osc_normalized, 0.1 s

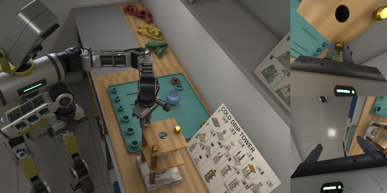R 403 4 361, 0 0 -100, 0 100 0, 110. L 465 296 289, 0 0 -100, 23 -97 0, 25. Base. Camera 1059 -234 1205, -54 48 -69, 63 77 4

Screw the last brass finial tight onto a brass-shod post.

[0.000, 0.000, 0.000, 0.000, 0.000, 0.000, -1.00, 0.000, 0.000, 0.000, -0.002, -0.001, -0.259, 1.00, 0.000, 0.000, 0.000]
